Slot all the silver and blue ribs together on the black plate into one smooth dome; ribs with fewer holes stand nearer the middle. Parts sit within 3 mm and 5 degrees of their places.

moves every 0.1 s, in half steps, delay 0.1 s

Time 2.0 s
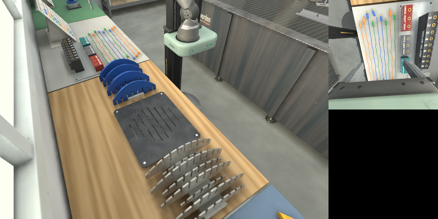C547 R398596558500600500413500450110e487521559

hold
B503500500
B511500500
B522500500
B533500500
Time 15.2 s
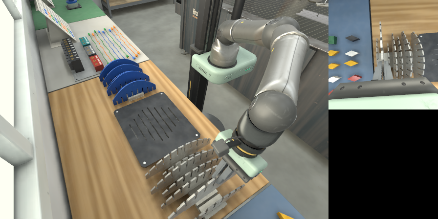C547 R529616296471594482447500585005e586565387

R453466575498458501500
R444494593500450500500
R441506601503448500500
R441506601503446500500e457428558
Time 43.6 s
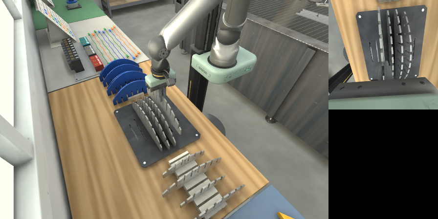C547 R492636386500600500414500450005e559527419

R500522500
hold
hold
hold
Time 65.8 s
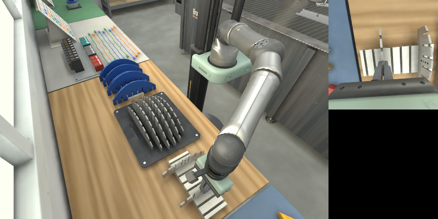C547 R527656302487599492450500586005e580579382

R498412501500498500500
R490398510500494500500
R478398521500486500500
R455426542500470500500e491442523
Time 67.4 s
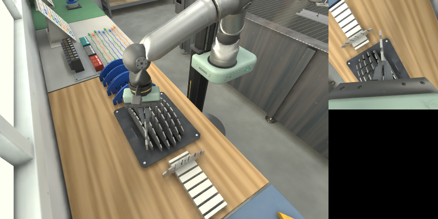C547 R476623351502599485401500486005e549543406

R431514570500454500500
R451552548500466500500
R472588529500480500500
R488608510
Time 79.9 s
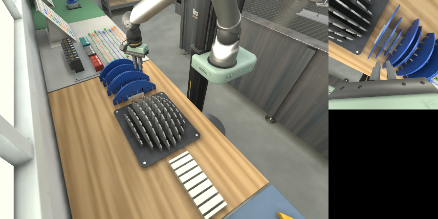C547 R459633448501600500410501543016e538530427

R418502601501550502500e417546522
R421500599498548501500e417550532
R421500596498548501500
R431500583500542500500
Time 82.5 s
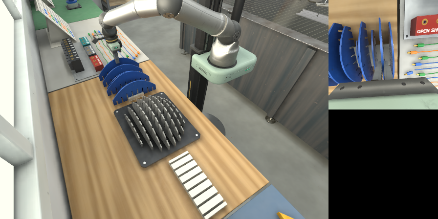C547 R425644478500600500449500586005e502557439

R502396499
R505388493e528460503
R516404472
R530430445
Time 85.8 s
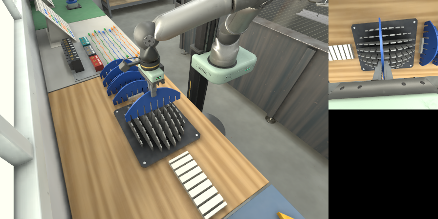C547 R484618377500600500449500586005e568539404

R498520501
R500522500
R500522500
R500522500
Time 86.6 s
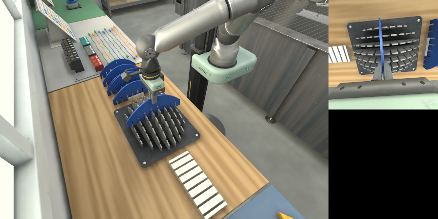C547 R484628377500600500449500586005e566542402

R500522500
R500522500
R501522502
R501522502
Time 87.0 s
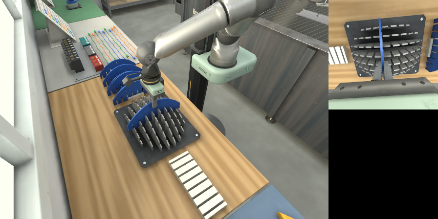C547 R484633377500600500449500586005e566544400

R500522500
R500522500
R500522500
R500522500
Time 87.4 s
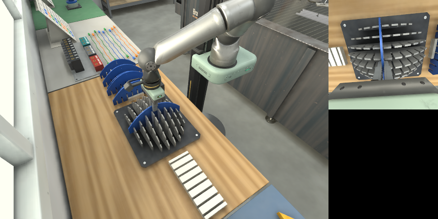C547 R484639377500600500449500586005e565546399

R500522500
R501518502
R501514502
R500508500
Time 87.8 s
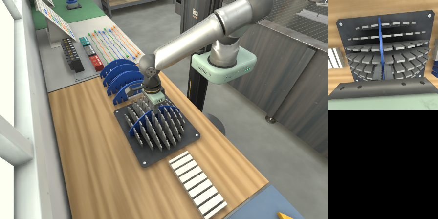C547 R484644377500600500449500586005e564548398

hold
hold
R500498500
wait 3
R500500500500500500511
hold
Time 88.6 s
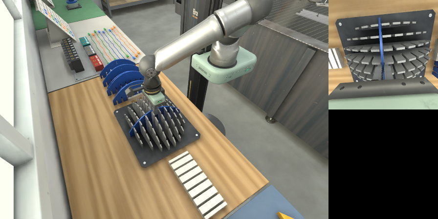C547 R484644377500600500449500586005e564548397

hold
hold
R500496500
R500484500
R498464504
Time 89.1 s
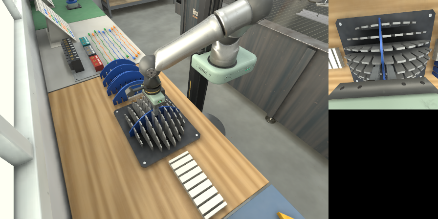C547 R484644377500600500449500586016e564548398

R496442511
R489436527
R475454557e489474525
R461478584e475480523
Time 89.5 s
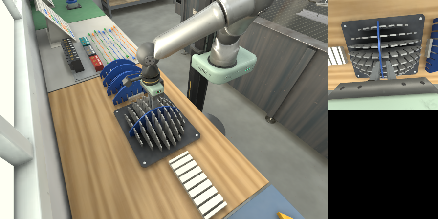C547 R483633380500600500449500586016e565542402

R454496598e461484525
R453504603e455486524
R453506606e449490524
R451506605e446494526
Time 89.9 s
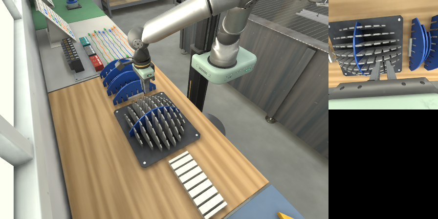C547 R473630401500600500450500586016e557538407

R451508605e445498527
R453508606e442500527
R451508605e439502530
R452508602e439506532
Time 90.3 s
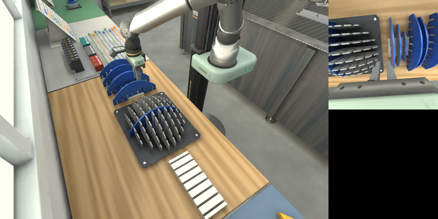C547 R462632425500600500449500586016e544538413

R456506598e441510533
R462504586e450510531
R473504558
R484504534
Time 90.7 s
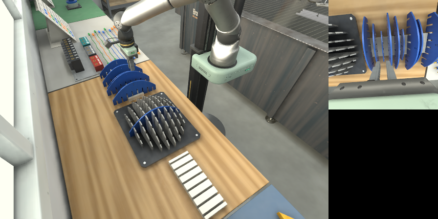C547 R452633446500600500449500586016e531539420

hold
R498500504
hold
hold
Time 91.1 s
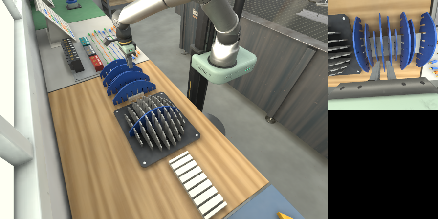C547 R450634450500600500449500586016e528540422

R491508492
R481518487
R473538486
R472552484
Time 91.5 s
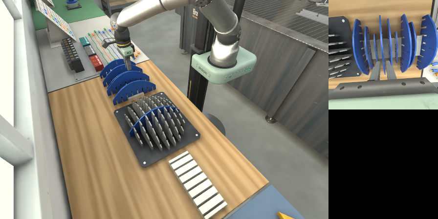C547 R447637449500600500450500586016e526542422

R481550490
R495536497
R500518500
R502506499498500501484
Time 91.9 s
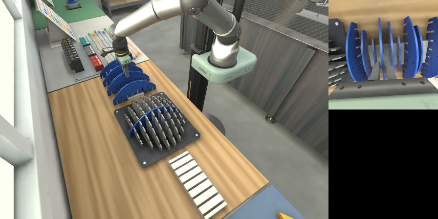C547 R444646447500600500450500586016e521548421

R500500500
hold
hold
R500498500
R500486500e505500493
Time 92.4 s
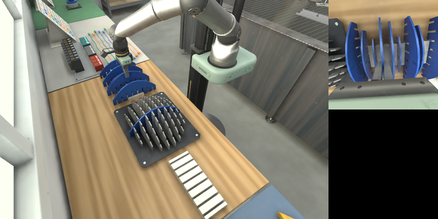C547 R444647447500600500450500586005e520548421

R500470500e510492497
R500446500
R500422500
R502402499
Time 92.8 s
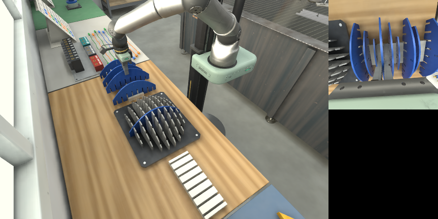C547 R444640447500600500450500586005e523546421

R503392495e532464510
R512402477
R526424453
R541456427
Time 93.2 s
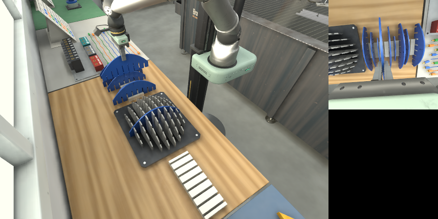C547 R445618444500600500450500586005e530538423

R553480407
R558492398e564492465
R558494398
R557496399
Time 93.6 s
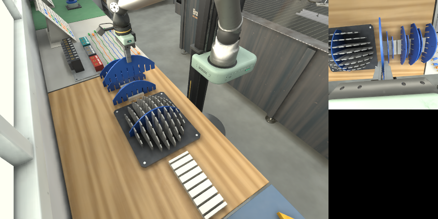C547 R456612425499600500450500586005e544533418

R557494399
R557496399e552508472
R557498399
R555502403
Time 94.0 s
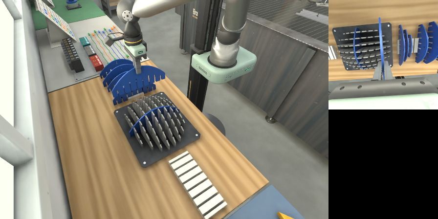C547 R469611403499600500450500586005e557533412

R548508414
R531520443
R514526473
R505514493
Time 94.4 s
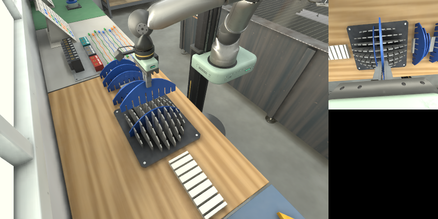C547 R479614385499600500450500586005e565536408

hold
R500498500
R498500501502500499500
hold
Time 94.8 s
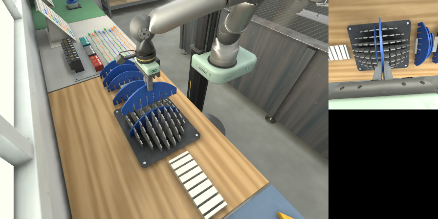C547 R480616384500600499450500586005e565536407

R500498500
R500500500
R500510500
R502522499e501510489
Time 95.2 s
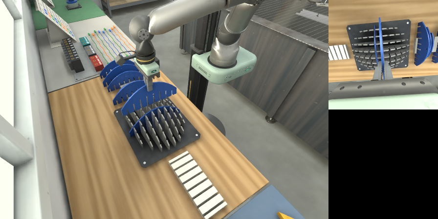C547 R480616384500600500450500586005e565537407

R502528499e500512487
R500532500e497512490
R498534501e495512491
R500534500e495512491
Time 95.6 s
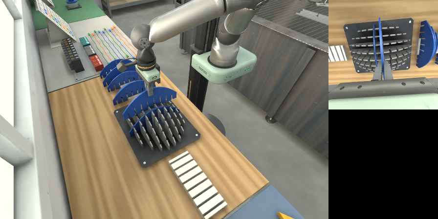C547 R480623384500600500450500586005e565539405

R501534502e495512491
R501534502e495512491
R500532500e495512491
R500532500e494512489
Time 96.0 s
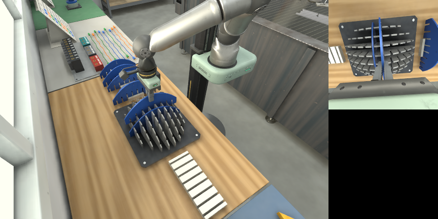C547 R480631384500600500450500586005e563542402

R500534500e494512489
R500534500e492514491
R500534500e494514492
R500532500e494514492
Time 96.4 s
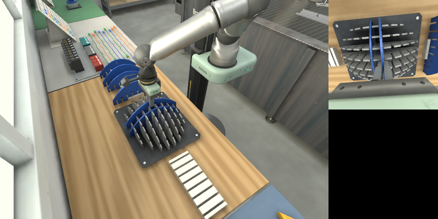C547 R480639384500600500450500586005e562545400

R500524500e495510494
R500516500e496508495
R501508502
hold
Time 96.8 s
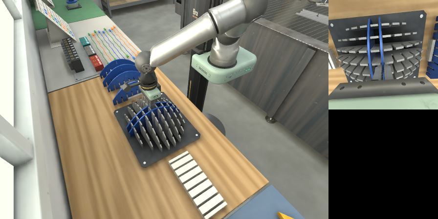C547 R480644384500600500450500586005e561548399

R500502500
hold
R500498500
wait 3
R500500500500500500511
hold
hold
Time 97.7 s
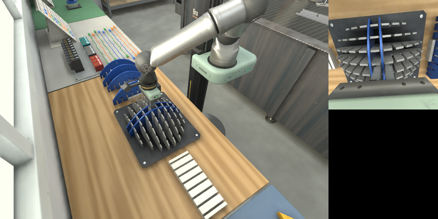C547 R480644384500600500450500586016e561547399

hold
hold
R500488500
R500474500
R498452507
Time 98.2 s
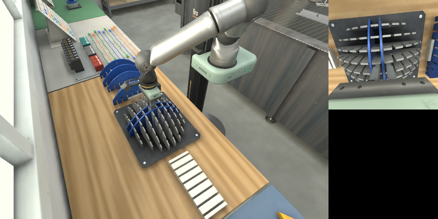C547 R480642384500600500450500586016e561547399

R493432516
R479442543
R464466573e476480525
R454488595e464486522
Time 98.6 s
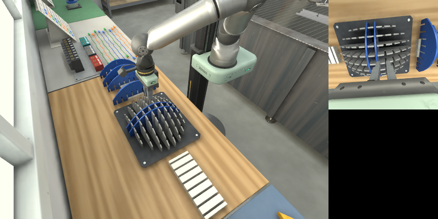C547 R477631391500600500450500586016e561541404

R452500602e452490524
R449506604e446494526
R450508606e444498526
R450508606e440500528
